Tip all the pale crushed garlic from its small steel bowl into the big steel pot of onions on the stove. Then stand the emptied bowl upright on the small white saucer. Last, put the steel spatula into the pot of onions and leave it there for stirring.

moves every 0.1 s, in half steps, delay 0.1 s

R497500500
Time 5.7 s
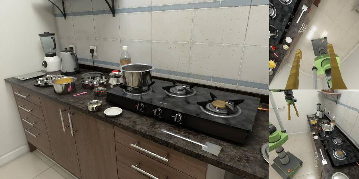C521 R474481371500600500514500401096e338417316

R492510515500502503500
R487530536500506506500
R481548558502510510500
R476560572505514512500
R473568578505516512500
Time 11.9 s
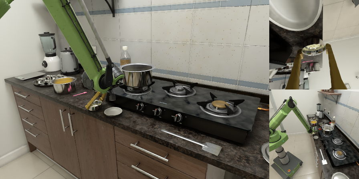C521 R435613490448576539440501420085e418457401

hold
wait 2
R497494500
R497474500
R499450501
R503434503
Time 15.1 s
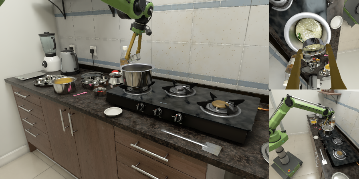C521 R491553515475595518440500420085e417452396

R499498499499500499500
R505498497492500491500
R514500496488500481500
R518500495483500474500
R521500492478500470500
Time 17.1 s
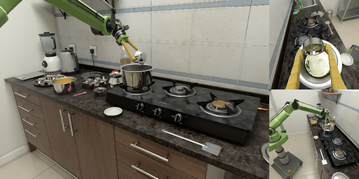C521 R501555513560566455440500420085e402467420

R489494506478502470500
R489494506478500470500
R489492506478500470500
R489492506480500471500
R491492508479500473500
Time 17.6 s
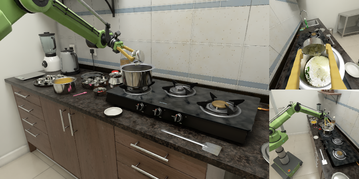C521 R499554514575537445440500420085e399478428

R492490503479502473500
R490490505481502473500
R489490506481500473500
R489488506480500474500
R490488505480500474500
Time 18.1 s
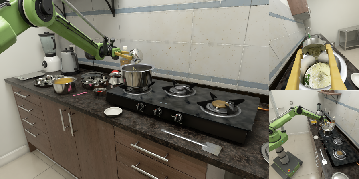C521 R497552516580506440440500420085e398490435

R490490505481500473500
R490490505483500477500
R492492503486500482500
R494494500494500489500
hold
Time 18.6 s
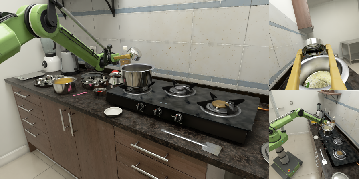C521 R495549517578480442440500420085e399500439

hold
hold
R503498497505500510500
R505498494512500519500
R507498493520500526500
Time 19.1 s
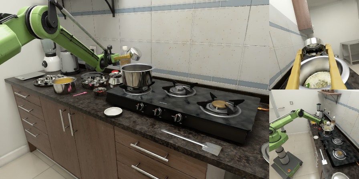C521 R495549517579481441440500420085e399499438

R507500493523500528500
R507500493523500531500
R507498493523500531500
R505498494523500531500
R502500491523500531500
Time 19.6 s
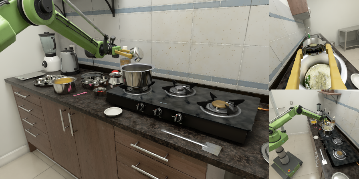C521 R498550515579514440440500420085e398486433

R499500489523500531500
R498500487524500530500
R492500485524500530500
R486498482524502530500
R480498480524504530500
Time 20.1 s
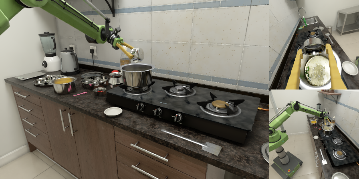C521 R498551512570548447440500420085e399471424

R477500477524504530500
R473500473523504528500
R467500474526504528500
R461500471526506528500
R458500468526506528500
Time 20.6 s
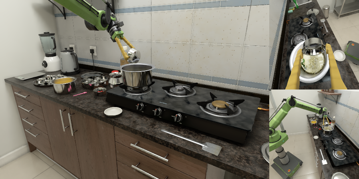C521 R492551506552575460436502423085e399455411

R456502469526506528500
R455500466524506530500
R455500466524508530500
R453500466526508528500
R454500467524506527500
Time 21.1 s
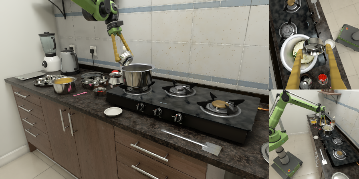C521 R480552497527594478431503427085e397441395

R454504467526506528500
R457514470526508528500
R460524473526508528500
R465536477524506527500
R468548479526506525500
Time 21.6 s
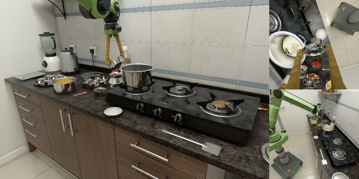C521 R469555489502600501426502433085e395431380

R472562480528508525500
R475576483528508525500
R477590487527508524500
R480598490527510524500
R484596491527508521500
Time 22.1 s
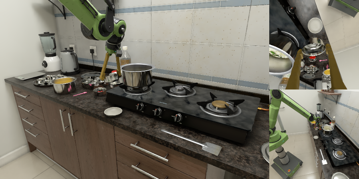C521 R461575484480594528421502439085e401432377

R487590491525508520500
R487570494518506516500
R490548494512504511500
R493524496506502505500
hold
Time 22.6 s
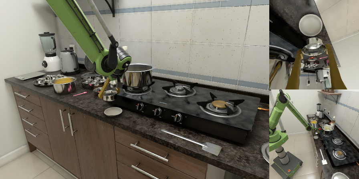C521 R458596482469582549416501445085e415442384

hold
hold
R506512487
R513526474500498500500
R516534466
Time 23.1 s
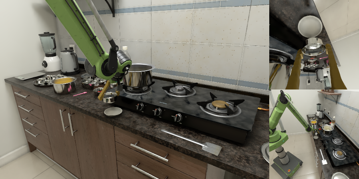C521 R459600480468581549416501445085e418445385

R514534469499500501500
R509528478
R506522487
R504520496
R501518499
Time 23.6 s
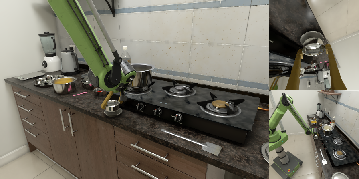C521 R462607474467581549417500445085e423448386

R500518500
R499516501
R499508501
hold
hold
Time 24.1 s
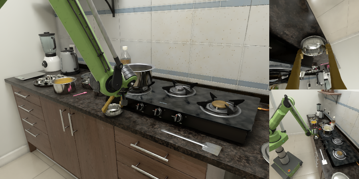C521 R463612474467581549417500445085e425452388

hold
R499500501500500500514
hold
hold
hold
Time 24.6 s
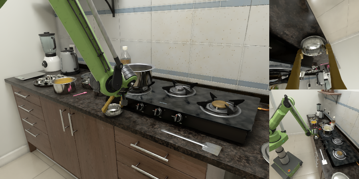C521 R463612474467581549417500445088e425452388

hold
hold
hold
hold
R500488497
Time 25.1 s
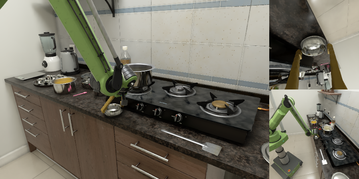C521 R463612474467581549417500445096e426452388

R504472490
R505456486
R508448485
R508440488
R506434487
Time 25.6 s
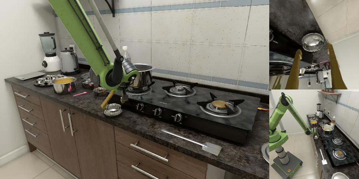C521 R465602472467581549417499445096e421444381

R504436490
R501448493
R501466496
R499484499
hold
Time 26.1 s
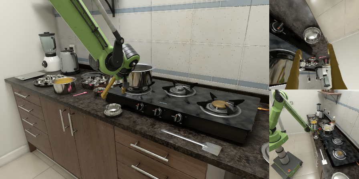C521 R466589469467581549417499445096e415438375

hold
hold
R524504482494496495460
R552508463487490488460
R572512446481488486460
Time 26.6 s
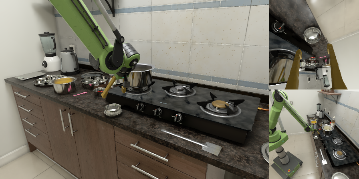C521 R468590468468582547417500444096e416438374

R581516438478486483460
R588516434476486482460
R589516432476486482460
R588514434476484482463
R590516435475484480500
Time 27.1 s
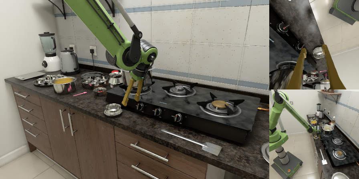C521 R491594451476593526425499434056e422441372

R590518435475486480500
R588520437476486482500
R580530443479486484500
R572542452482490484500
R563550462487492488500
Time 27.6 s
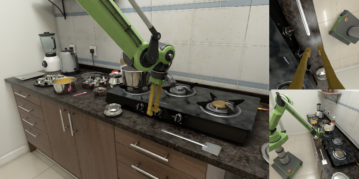C521 R517602432490599502435495424028e433448373

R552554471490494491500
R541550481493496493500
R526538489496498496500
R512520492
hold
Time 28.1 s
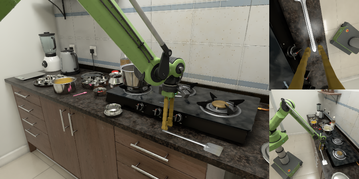C521 R528614426495600495438493422028e441457376

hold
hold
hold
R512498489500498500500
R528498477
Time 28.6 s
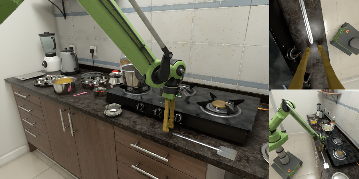C521 R529615426495600495438493422028e441457376

R537500474500498497500
R534502477500498497500
R530502481
R525504484
R512500492
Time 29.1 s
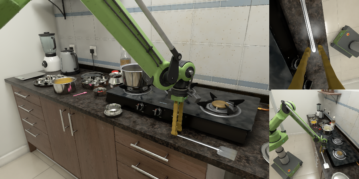C521 R537616420496600495439493421028e446460373

hold
hold
hold
R499500499
R499502499
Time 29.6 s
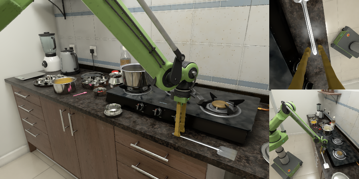C521 R539616419496600494439493421028e446460373

R499504501
R499504501
R499504499
R499504499
R499506501
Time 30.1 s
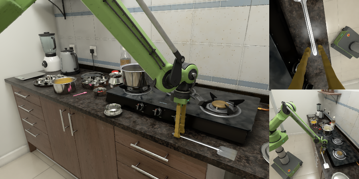C521 R539617419496600494439493421028e447461373

R499506501
R497498500
hold
hold
hold
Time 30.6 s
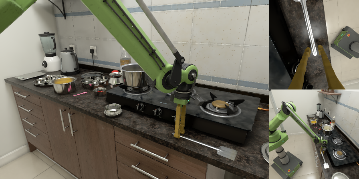C521 R539618419497600495439494421028e447461373

hold
hold
R498498496
R497500492499496501500
R489500482499490501500
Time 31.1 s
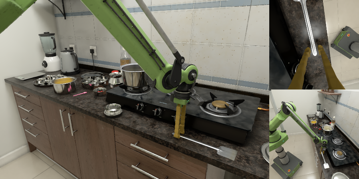C521 R539618419496600494439493421028e447461373

R483500474500484500500
R478500464500476500500
R478500459499468501500
R480500456499464501500
R483500453500464500500
